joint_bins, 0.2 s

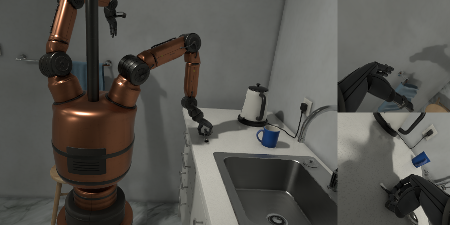R joints 48 47 -27 124 14 -39 21, 150 -561 908, 0 0 -100, -5 -100 0, 0, tips 15 29 90, 16 44 90, 5 37 56, -8 35 51. L joints -40 34 -15 75 -32 51 38, 566 -13 1358, 0 0 -100, -100 0 0, 81, tips 13 10 103, 18 -89 104, 3 -89 105, -11 -90 102. Torso joints 288. Camera -1311 -255 1590, 93 -6 -35, -4 -100 7

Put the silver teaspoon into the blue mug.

128 126 128 129 128 128 128 0 128 128 128 128 128 128 128 128 128 128 128 128 128 128 128 128 128 128 128 255 128 128 128 128 128 128 128 128 128 128 128 128 128
